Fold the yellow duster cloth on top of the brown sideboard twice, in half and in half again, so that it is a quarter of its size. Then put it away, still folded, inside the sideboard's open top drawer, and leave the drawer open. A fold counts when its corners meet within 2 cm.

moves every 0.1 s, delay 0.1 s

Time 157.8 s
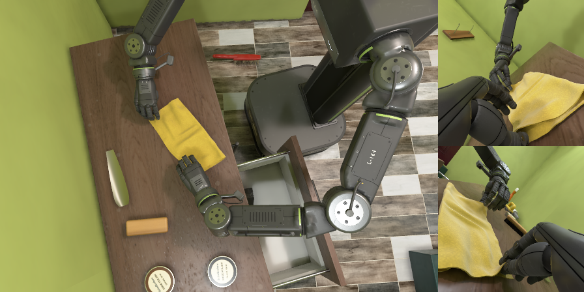C577 R455725320505588452509452413000t512537605i519543606m503541606r489539602l476539592e495661405 L484722281473586545544552427035t513485605i518436606m503437605r489437602l477435592e575678252

hold
hold
L499499502494500497500e497501501
L498499504488499493500
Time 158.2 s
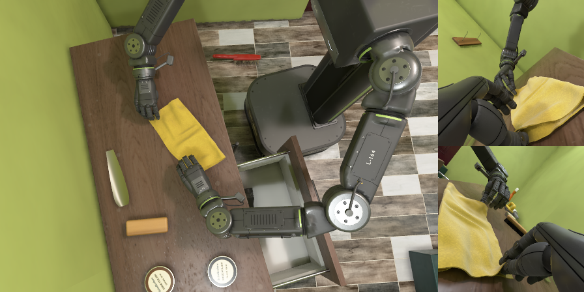C577 R455725320505588452509452413000t512537605i519543606m503541606r489539602l476539592e495661405 L484722281472584547543554428035t513485605i518436606m503437605r489437602l477435592e575679252

L498498505484499490500
L498497505483499490500
L499496504486500492500
L499496503490500495500
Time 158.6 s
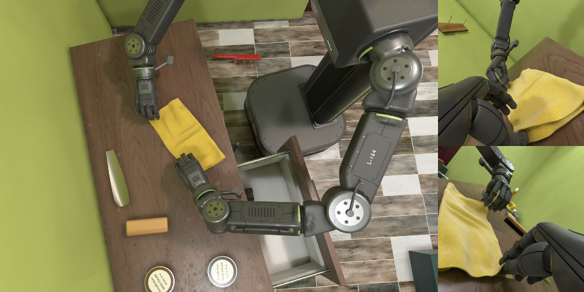C577 R455725320505588452509452413000t512537605i519543606m503541606r489539602l476539592e495661405 L484722282481593532548538421035t513485605i518436606m503437605r489437602l477435592e573676251

L500497502495500497500
L500498502
hold
hold
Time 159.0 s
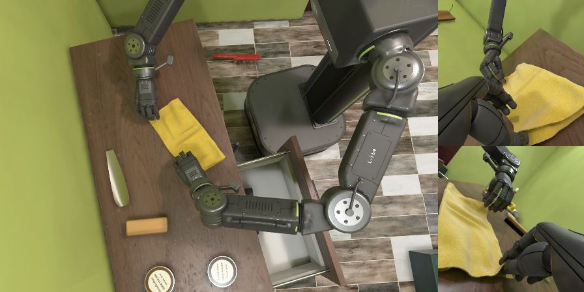C577 R455725320505588452509452413000t512537605i519543606m503541606r489539602l476539592e495661405 L483722282485596524550528418035t513485605i518436606m503437605r489437602l477435592e572673251

hold
L500498502505500503500
L499497502511500507500
L498497501514500509500
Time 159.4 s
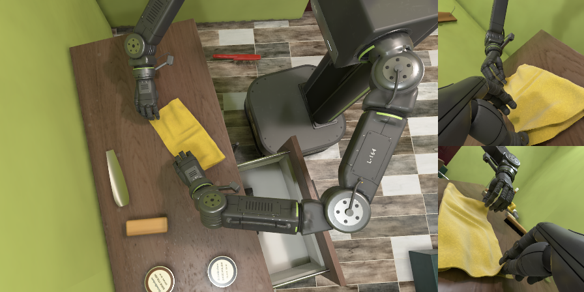C577 R455725320505588452509452413000t512537605i519543606m503541606r489539602l476539592e495661405 L483721282484595527549532419035t513485605i518436606m503437605r489437602l477435592e572673251

L497497500513500509500
L496498501509500506500
L496499503
hold
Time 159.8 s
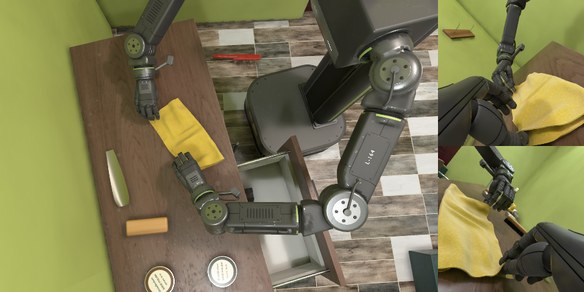C577 R455725320505588452509452413000t512537605i519543606m503541606r489539602l476539592e495661405 L481720283475588541545548425035t513485605i518436606m503437605r489437602l477435592e572679252

hold
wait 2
L502499499502500501500t500496500i500504500m500504500r500503500l500501500
L502499498505500503500t500494499i500503499m500501499r500506500l500506500
L503500497506500504500t500497500i500503500m500502500r500502500l500500499
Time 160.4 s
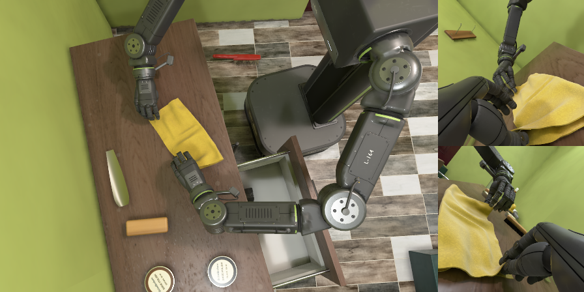C577 R455725320505588452509452413000t512537605i519543606m503541606r489539602l476539592e495661405 L481720283475587541545549425034t513484605i518437606m503438605r489437602l477435592e572679253

L503500497506500504500t500495500i500505500m500505500r500505500l500503500
L503501497504500503500m500504500r500505500l500504500e500510504
L503501498t500495500i500506500m500505500r500505500
Lt500496500i500505500m500505500r500504500l500505500
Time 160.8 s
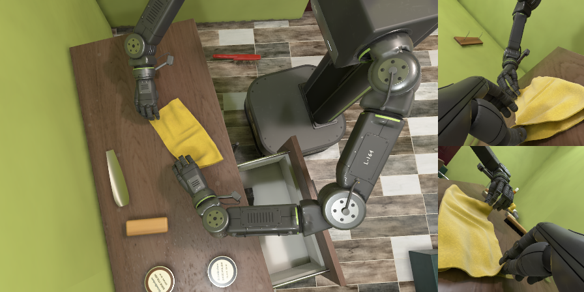C577 R455725320505588452509452413000t512537605i519543606m503541606r489539602l476539592e495661405 L482720281471583548543556429023t513478605i518443605m503443605r489444602l477440592e573682253

L502500500t500496500i500506500r500505500l500505500
L502501499t500495500i500506500m500505500r500505500l500505500
L503501498t500495500i500506500m500505500r500506500l500506500
L503501498t500495500i500506500m500505500r500506500l500506500
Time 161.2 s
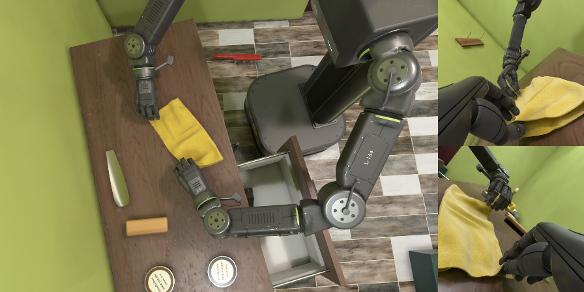C577 R455725320505588452509452413000t512537605i519543606m503541606r489539602l476539592e495661405 L482721281470583548543556429012t513473605i518450606m503448605r489449602l477446592e574683253

L502501499t500495500i500506500m500505500r500506500l500506500
Lt499495500i500506499m500505500r500506500l500506500
L501500501500501500500t499495500i500507498m500505500r500506500l500506500
Lt500494500m500505500r500505500l500506500
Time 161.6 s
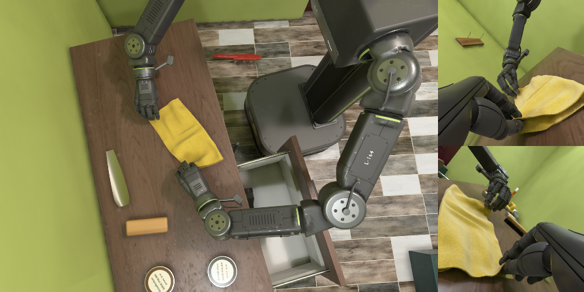C577 R455725320505588452509452413000t512537605i519543606m503541606r489539602l476539592e495661405 L483722280470583548543556429000t513468605i518456606m503454605r489457603l477454592e574683253

Lt500492499m500506500
L501499501500500500500i499502499m501502499
Lt501487496i499507497m501504498
Lt502480494i498511496m501506497
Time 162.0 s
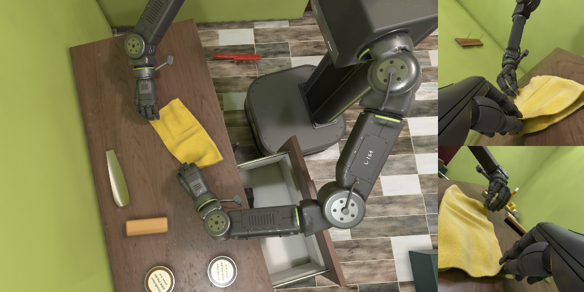C577 R455725320505588452509452413000t512537605i519543606m503541606r489539602l476539592e495661405 L483722280471583548542556429000t512466606i518456606m503457606r489462603l477460592e574683254

Lt502478492i498513495
R502496502 L501496502l500501500
R503489503 L503491502499500499500m501507496
R505481505 L505485503
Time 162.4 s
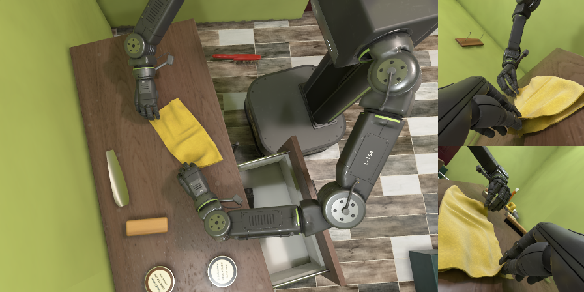C577 R455724320505588452508452413000t512537605i519543606m503541606r489539602l476539592e495661405 L483721280471583548542556429000t512465605i517456606m503458607r489462603l476460592e574683253

R506477506 L507482504498500499500
R507475508 L509480505498499499500
R509473509500499500500 L510478507498500499500
R512471511 L513475509498500498500
